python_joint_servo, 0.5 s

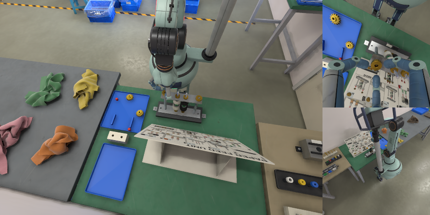R joints -1 -18 134 0 52 -82, 256 5 943, 0 0 -100, 11 99 0, 37, tips 0 -26 132, 23 13 133, -23 14 132. Torso joints 155. Base. Camera 626 71 1484, -47 -11 -88, -18 98 -3
arm.servo_j([-0.021, -0.308, 2.346, -0.004, 0.903, -1.435])
arm.gripper.move(0.037)
arm.move_thumb(0.000, -0.026, 0.132)
arm.move_index(0.023, 0.013, 0.133)
arm.move_middle(-0.023, 0.014, 0.132)
torso.move(0.155)
base.move(0.000, 0.000, 0.000)

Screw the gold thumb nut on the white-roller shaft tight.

arm.servo_j([-0.020, -0.357, 2.283, -0.003, 1.016, -1.436])
arm.gripper.move(0.038)
arm.move_thumb(0.000, -0.027, 0.132)
arm.move_middle(-0.024, 0.014, 0.132)
